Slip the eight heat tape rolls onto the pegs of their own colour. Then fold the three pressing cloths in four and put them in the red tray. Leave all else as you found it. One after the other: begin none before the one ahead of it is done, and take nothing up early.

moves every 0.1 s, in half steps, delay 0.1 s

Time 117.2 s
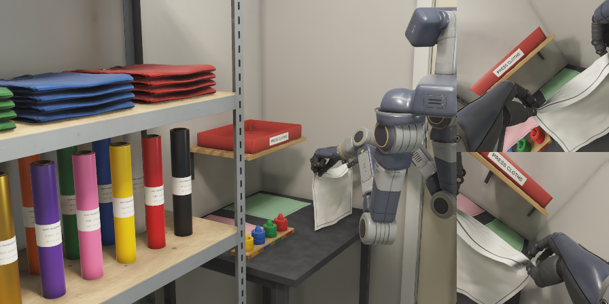C513 R606630768469592523426461555000t516543621i526557626m501555625r490543556l478542551e676646700 L575628726474592528563538433000t512448623i523439626m506435623r490457556l478458551e603644637

R471520518 L475520520498500498500
R475524518498500498500 L477522517498500498500
R477528515498500496500 L477526513498500498500
R477528517 L477528515498500498500
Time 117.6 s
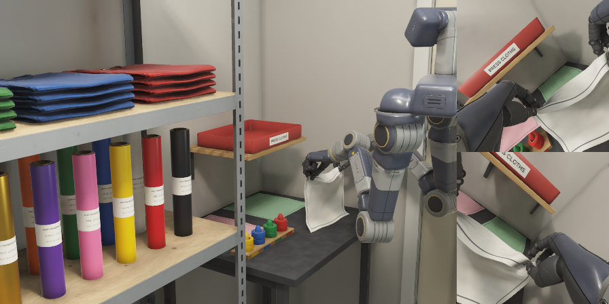C513 R600635772471593521425464556000t516543621i526557626m501555625r490543556l478542551e674646704 L569632730475593526564535432000t512448623i522439626m506435623r490457556l478458551e602644638

R475528518500500498500 L479530517
R475528518498500498500 L477528515500500498500
R475528518498500496500 L477528511498500496500
R477530517 L477528511
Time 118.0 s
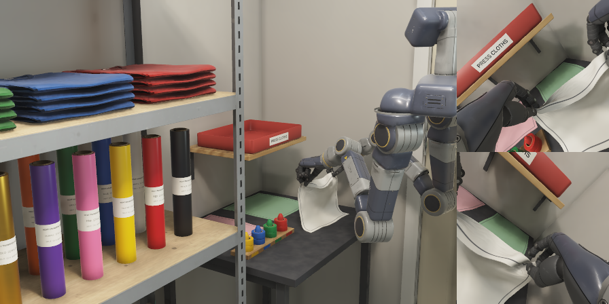C513 R594642777473594520424467556000t516543621i526557626m501555625r490543556l478542551e672646707 L564639734477594524564533431000t512448623i522439626m506435623r490457556l478458551e601643639

R477530517500500498500 L477528511498498498500
R477530517498500498500 L479528511
R477530517498502498500 L477526513498500498500
R477530515498502496500 L477528515
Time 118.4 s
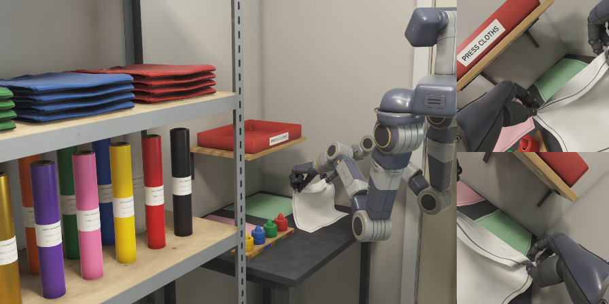C513 R589649781475595518424469557000t516543621i526557626m501555625r490543556l478542551e669646710 L559646737479595522565531431000t512448623i522439626m506435623r490457556l478458551e600643640

R477530515 L477528515498500498500
R479528513500500498500 L479526513
R483524509500500498500 L481520511500500498500
R486516507 L486516507500500498500
